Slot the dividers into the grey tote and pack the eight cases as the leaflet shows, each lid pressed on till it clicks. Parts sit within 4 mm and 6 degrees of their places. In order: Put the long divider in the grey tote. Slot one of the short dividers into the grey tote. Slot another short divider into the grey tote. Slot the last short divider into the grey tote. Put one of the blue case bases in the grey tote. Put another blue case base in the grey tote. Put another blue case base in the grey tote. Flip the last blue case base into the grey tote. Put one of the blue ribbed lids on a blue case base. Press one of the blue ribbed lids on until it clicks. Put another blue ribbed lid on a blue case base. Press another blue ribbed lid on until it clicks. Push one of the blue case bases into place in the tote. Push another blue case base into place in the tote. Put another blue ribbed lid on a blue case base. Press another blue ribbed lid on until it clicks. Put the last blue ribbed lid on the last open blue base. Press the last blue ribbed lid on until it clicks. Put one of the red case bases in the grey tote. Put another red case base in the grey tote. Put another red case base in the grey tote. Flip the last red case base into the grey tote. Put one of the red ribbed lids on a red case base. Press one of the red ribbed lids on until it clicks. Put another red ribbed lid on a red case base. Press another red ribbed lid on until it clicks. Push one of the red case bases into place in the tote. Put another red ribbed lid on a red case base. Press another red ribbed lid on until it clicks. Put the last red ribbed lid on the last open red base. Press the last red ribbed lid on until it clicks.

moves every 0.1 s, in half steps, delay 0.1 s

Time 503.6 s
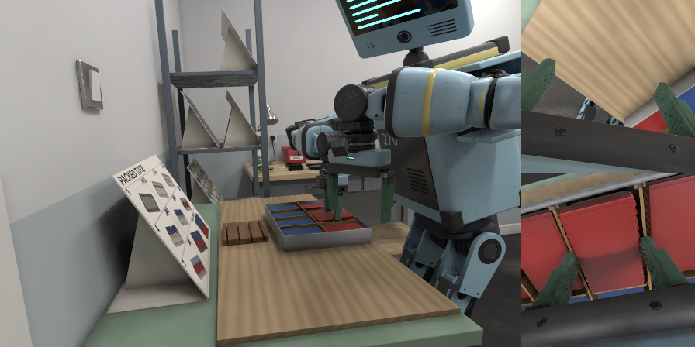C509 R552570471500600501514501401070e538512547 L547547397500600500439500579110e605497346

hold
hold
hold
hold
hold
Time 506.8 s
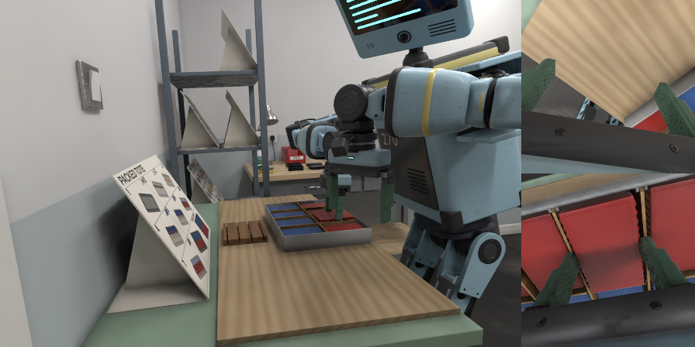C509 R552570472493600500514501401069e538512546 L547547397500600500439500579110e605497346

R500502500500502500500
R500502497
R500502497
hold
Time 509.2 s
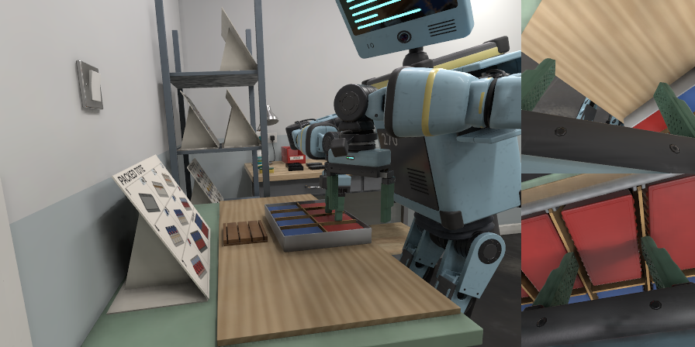C509 R552570471493600500513501401064e538512546 L547547397500600500439500579110e605497346

R497498500500500493479
R499502498500500490500
R500506500501500492500
R500508500
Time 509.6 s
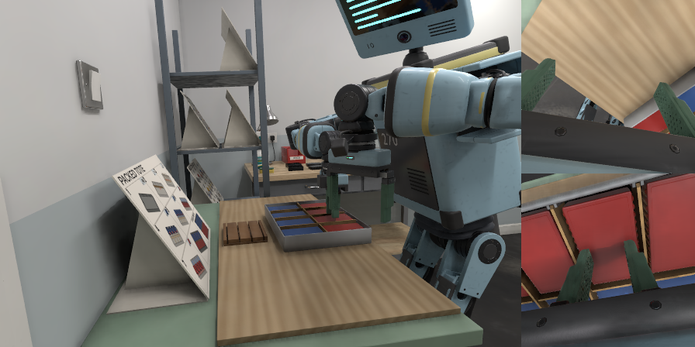C509 R551570471499600500513500401036e538513547 L547547397500600500439500579110e605497346

R502510499
R502510499
R500510500
R500508500
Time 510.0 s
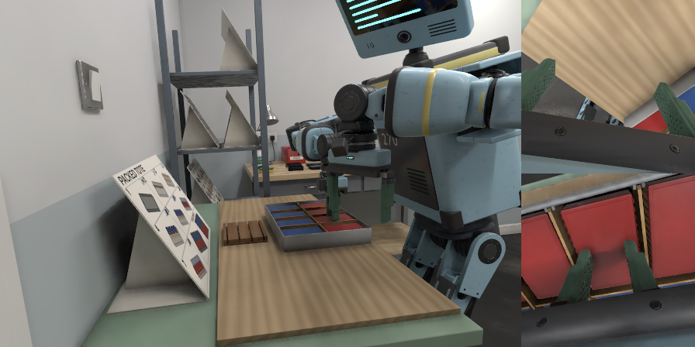C509 R552572471500600500513500401036e538513546 L547547397500600500439500579110e605497346

R501508502
R501512502
R501514502
R500512500
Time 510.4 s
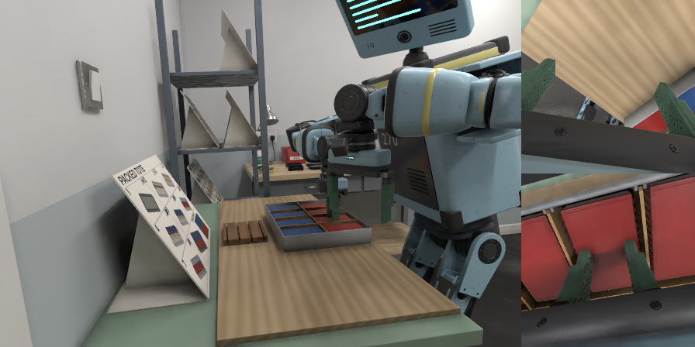C509 R552573471500600500513500401036e539514547 L547547397500600500439500579110e605497346

R500514500
R500518500
R499520498
hold
R499522498
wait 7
R500518500
R500512500
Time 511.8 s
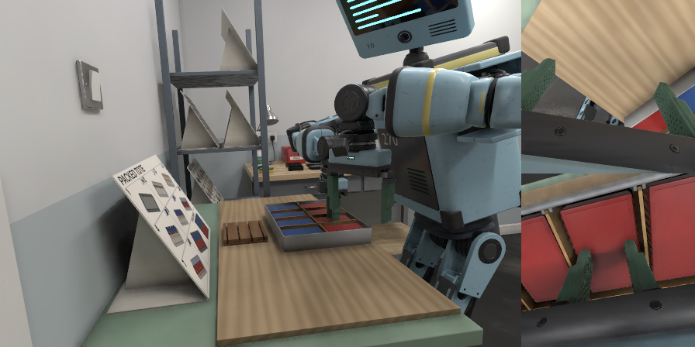C509 R552573471500600500513500401036e539514546 L547547397500600500439500579110e605497346

R500504503
R500494503
R500476503
R498458501500500500505
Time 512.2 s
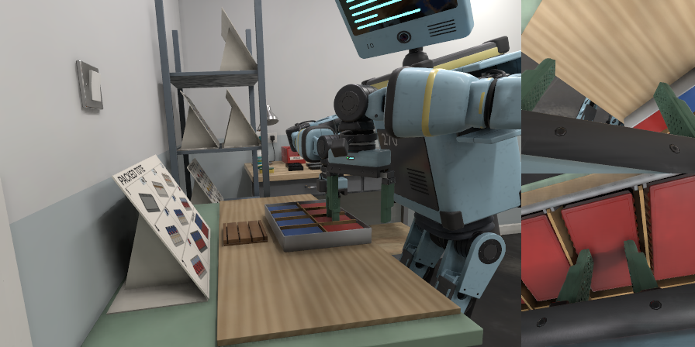C509 R552572471500600500513500401036e538514547 L547547397500600500439500579110e605498346

R499448506
R497446517500500500509
R490458547
R481472579500500500509
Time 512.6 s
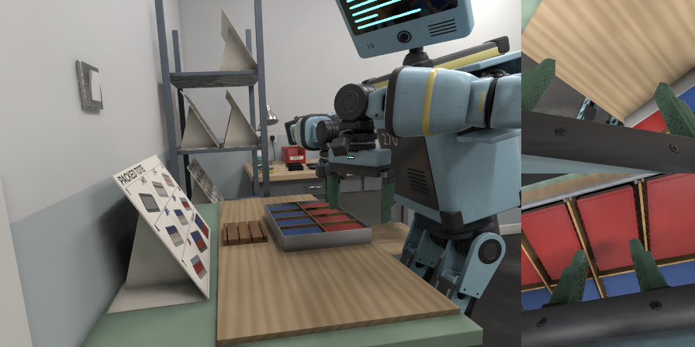C509 R551561474500600500513500401047e537508548 L547546397500600500439500579110e605497346

R478476593
R477476594500500500509
R478478593502500499500
R478482593502500499508
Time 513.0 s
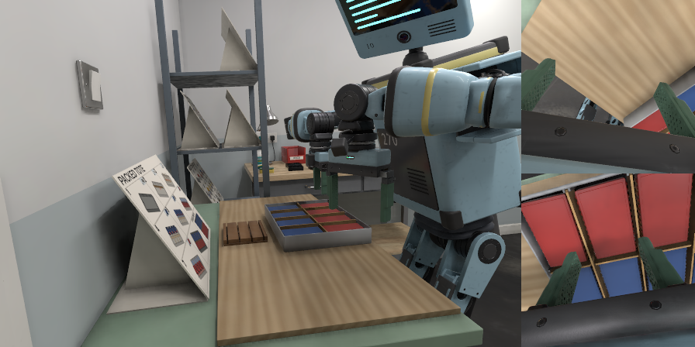C509 R546555494499600500513500401065e538504568 L547546397500600500439500579110e605497346

R478482593
R477482594502500499509
R476482589
R476482589500500500509
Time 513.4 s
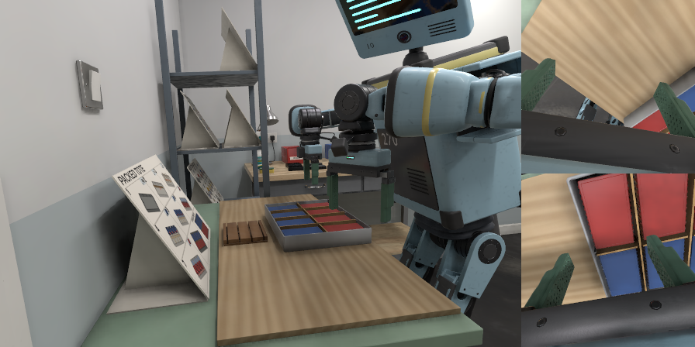C509 R541551514500600500513500401082e545501589 L547546397500600500439500579110e605497346

R477484591
R476486592502500499509e557480575
R477486594e559480568
R477486591500502500507e560486562
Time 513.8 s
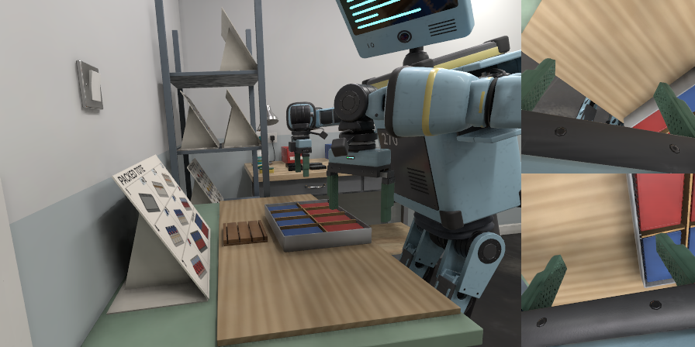C509 R536547537500600500514500401100e560496610 L547546397500600500439499579110e606497347

R480488584
R481486573502500499503
R486488552
R491494531
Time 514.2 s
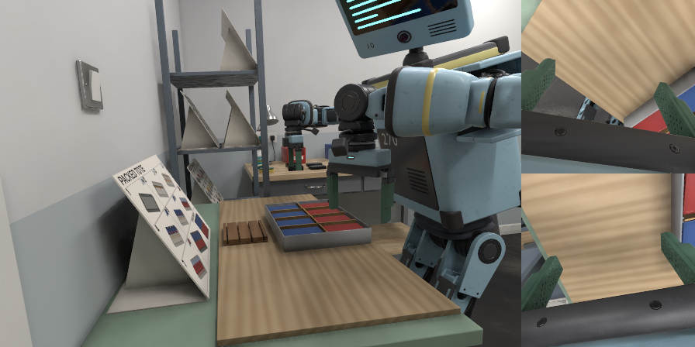C509 R532544552500600500513500401110e569495618 L547546397500600500439500579110e605497346

R495498516
hold
hold
hold
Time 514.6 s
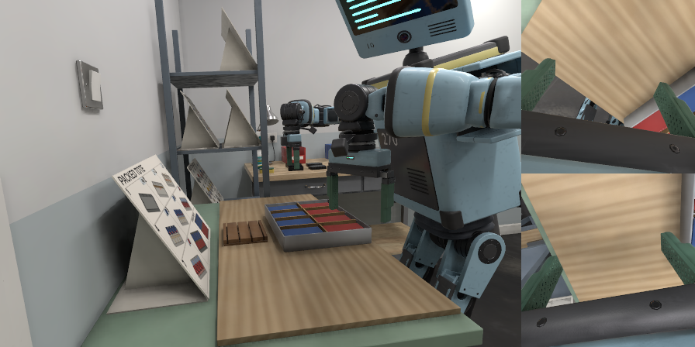C509 R531544555501600500513500401110e572495620 L547546397500600500439500579110e605497346

hold
hold
hold
hold
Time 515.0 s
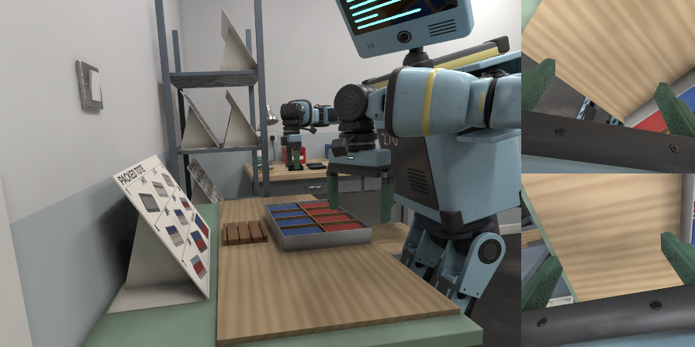C509 R531544555501600500513500401110e572495620 L547547397500600500439500579110e605497346

hold
hold
hold
hold
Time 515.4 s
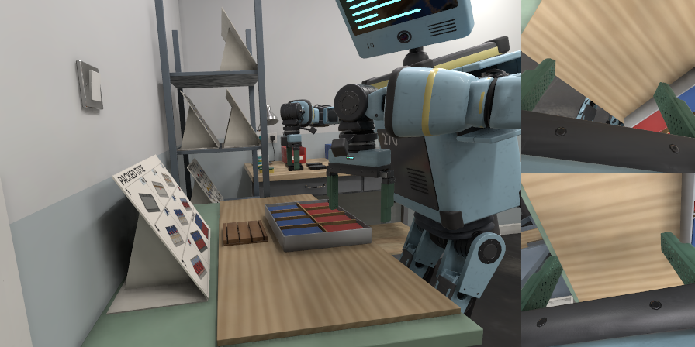C509 R531544555501600500513500401110e572495620 L547547397500600500439500579110e605497346

done
